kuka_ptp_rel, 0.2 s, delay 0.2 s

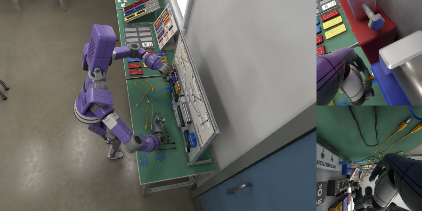R joints 70 54 -108 75 17 56 -107, 455 -150 147, 52 76 39, -32 60 -73, 6, tips 18 32 106, 18 62 107, 6 44 74, -10 41 66. L joints 82 31 -82 79 57 -86 144, 562 152 150, 23 -42 -88, -4 -91 42, 0, tips 15 -36 106, 19 -56 108, 6 -45 63, -10 -43 56. Torso joints 525. Base. Camera 153 -886 1576, 17 50 -85, 98 -19 8

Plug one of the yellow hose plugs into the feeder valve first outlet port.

R: GRIP(6.6)
L: PTP_REL {A1 0.05, A2 -0.14, A3 0.05, A4 -0.50, A5 0.03, A6 0.12, A7 -0.34}
